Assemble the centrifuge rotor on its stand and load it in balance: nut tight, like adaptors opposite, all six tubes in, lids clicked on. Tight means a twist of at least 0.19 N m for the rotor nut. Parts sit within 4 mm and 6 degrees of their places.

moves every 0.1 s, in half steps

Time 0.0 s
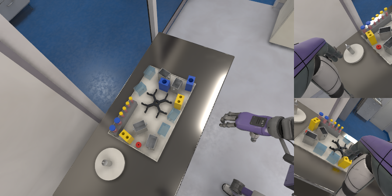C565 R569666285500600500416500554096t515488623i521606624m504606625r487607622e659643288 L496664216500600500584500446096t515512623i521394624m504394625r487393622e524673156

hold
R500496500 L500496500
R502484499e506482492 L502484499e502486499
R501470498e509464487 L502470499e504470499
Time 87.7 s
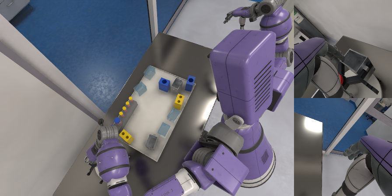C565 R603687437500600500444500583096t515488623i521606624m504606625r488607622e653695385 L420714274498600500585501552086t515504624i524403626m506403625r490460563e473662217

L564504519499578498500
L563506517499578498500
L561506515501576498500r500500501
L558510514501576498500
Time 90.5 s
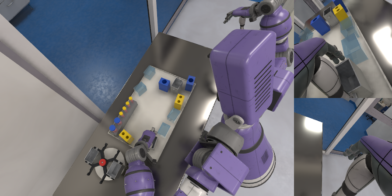C565 R603687437500600500444500583096t515488623i521606624m504606625r488607622e653695385 L481736289500600500464500407086t515504624i524403626m506403625r490460566e488673199

hold
Lt500497500i500502500m500503500
Lt500495500i500504500m500505500
Lm500505500
Lt500496500i500504500m500505500
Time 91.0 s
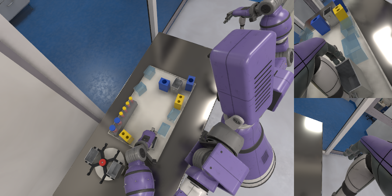C565 R603687437500600500444500583096t515488623i521606624m504606625r488607622e653695385 L481736289499600500464500407077t515499625i524407626m506407625r490460566e488673199

Lt500496500i500504500m500501500
Lt500496500i500504500m500499500
Lt500496500i500504500
Lt500501500i500504500m500499500
Lt500496500i500501500m500502500
Lt501484500i499507500m500508500r500500498
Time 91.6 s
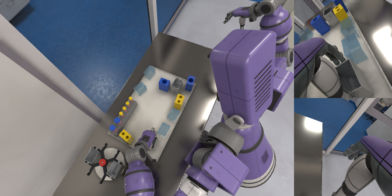C565 R603687437500600500444500583096t515488623i521606624m504606625r488607622e653695385 L481736289499600500464500407072t515496624i524412626m506407625r490460566e488673199

Lt501473498i499512500m500513499r500500497
Lt502471497i499516500m500513499r500500497
Lt502471496i499517499m500514498r500500497
Lr500500497
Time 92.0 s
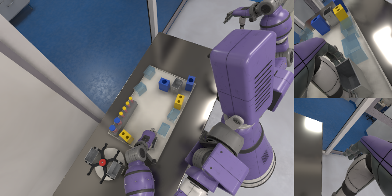C565 R603687437500600500444500583096t515488623i521606624m504606625r488607622e653695385 L481736289499600500464500407064t515492625i524412626m506412625r490460562e489673199

Lr500500497
Lt502470495r500500497
hold
L500496500r500499497
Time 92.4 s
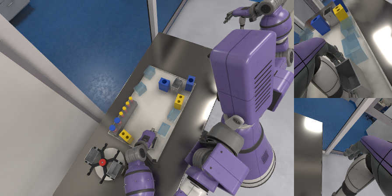C565 R603687437500600500444500583096t515488623i521606624m504606625r488607622e653695385 L481736289499600500464500407064t515492625i524413626m506412625r490460559e488673199

L496470499499498498500
L485438500500492500500
L463410496500478500500r500499499
L442398488500462500500
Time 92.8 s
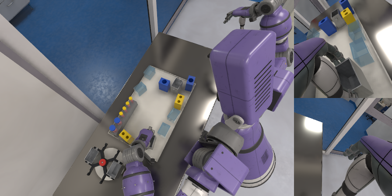C565 R603687437500600500444500583096t515488623i521606624m504606625r488607622e653695385 L477725289500600500471500404064t515492625i524413626m506412625r490458556e490673197

L424398483500446500500
L418414483500434500500
L413434482500426500500e502502499
L415452481500424500500e495504506
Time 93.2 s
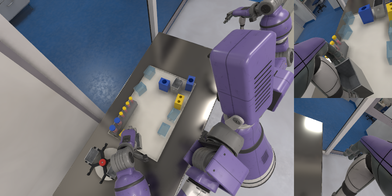C565 R603688437500600500444500583096t515488623i521606624m504606625r488607622e653695385 L460706285500600500517500401064t515492625i524413626m506412625r490458556e492673196

L415468481500424500500
L415480481499422502500
L410494479499422502500
L404502478499424502500
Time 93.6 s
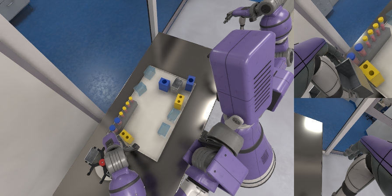C565 R603687437500600500444500583096t515488623i521606624m504606625r488607622e653695385 L442701281501600500568499427064t515492625i524413626m507412625r490458556e490671198

L413508482498440501500
L431506487499458502500
L462504492499480502500
L487502498
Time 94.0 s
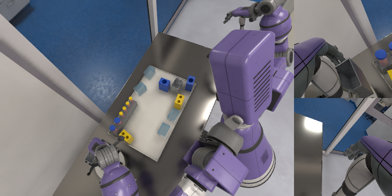C565 R603687437500600500444500583096t515488623i521606624m504606625r488607622e653695385 L427703278501600500588499453064t515492625i524413626m507412625r490458556e485668202

hold
hold
L502500499500500500500
hold
L499502502497500497500
